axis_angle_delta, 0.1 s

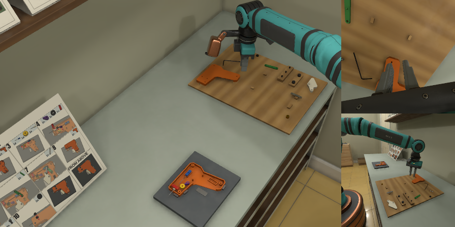R 792 -100 92, 0 1 -100, -84 54 1, 20. Camera -65 717 1060, 60 -34 -73, -53 -85 -4

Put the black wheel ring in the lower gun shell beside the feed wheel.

position: 4.2 -7.2 -0.2; rotation: -0.09 -0.02 1.00 5.0
